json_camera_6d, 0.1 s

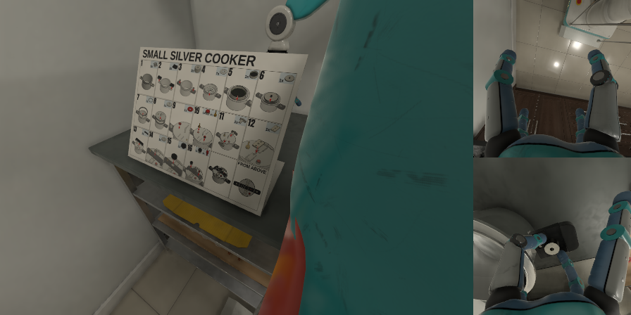R 112 -171 534, 0 79 62, -1 62 -79, 29, tips 0 -21 123, 96 0 108, 0 21 123, -93 0 111. L -342 241 -106, 0 79 61, 87 -31 40, 126, tips 0 73 123, 73 0 123, 0 -73 123, -73 0 123. Base. Head -60 38. Camera 291, 0 -79 -62
{"right": {"position": [0.112, -0.171, 0.534], "rotation": [1.000, 0.011, -0.008, -0.013, 0.615, -0.788], "gripper": 0.029, "thumb": [0.000, -0.021, 0.123], "index": [0.096, 0.000, 0.108], "middle": [0.000, 0.021, 0.123], "ring": [-0.093, 0.000, 0.111]}, "left": {"position": [-0.342, 0.241, -0.106], "rotation": [-0.500, -0.532, 0.683, 0.866, -0.306, 0.396], "gripper": 0.126, "thumb": [0.000, 0.073, 0.123], "index": [0.073, 0.000, 0.123], "middle": [0.000, -0.073, 0.123], "ring": [-0.073, 0.000, 0.123]}, "base": [0.000, 0.000, 0.000], "head": [-1.046, 0.662]}

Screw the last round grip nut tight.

{"right": {"position": [0.111, -0.170, 0.534], "rotation": [1.000, 0.012, -0.010, -0.016, 0.615, -0.788], "gripper": 0.019, "thumb": [0.000, -0.016, 0.123], "index": [0.096, 0.000, 0.109], "middle": [0.000, 0.016, 0.123], "ring": [-0.096, 0.000, 0.108]}, "left": {"position": [-0.342, 0.241, -0.106], "rotation": [-0.500, -0.532, 0.684, 0.866, -0.306, 0.396], "gripper": 0.126, "thumb": [0.000, 0.073, 0.123], "index": [0.073, 0.000, 0.123], "middle": [0.000, -0.073, 0.123], "ring": [-0.073, 0.000, 0.123]}, "base": [0.000, 0.000, 0.000], "head": [-1.044, 0.663]}
